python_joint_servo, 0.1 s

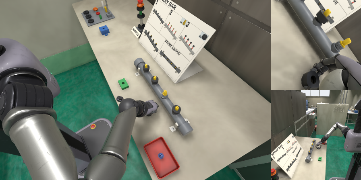R joints 127 87 21 132 31 46 -110, 397 -248 13, -1 0 -100, 100 1 -1, 27, tips 13 19 104, 20 60 105, 5 59 104, -9 34 53. Torso joints 773. Base. Camera 231 -478 629, 25 50 -83, 83 -55 -8
arm.servo_j([2.223, 1.514, 0.369, 2.296, 0.548, 0.796, -1.923])
arm.gripper.move(0.027)
arm.move_thumb(0.013, 0.019, 0.104)
arm.move_index(0.020, 0.060, 0.105)
arm.move_middle(0.005, 0.059, 0.104)
arm.move_ring(-0.009, 0.034, 0.053)
torso.move(0.773)
base.move(0.000, 0.000, 0.000)

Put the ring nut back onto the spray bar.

arm.servo_j([2.279, 1.587, 0.398, 2.327, 0.637, 0.859, -2.042])
arm.gripper.move(0.013)
arm.move_thumb(0.015, 0.038, 0.099)
arm.move_index(0.018, 0.049, 0.102)
arm.move_middle(0.004, 0.050, 0.102)
arm.move_ring(-0.009, 0.034, 0.051)
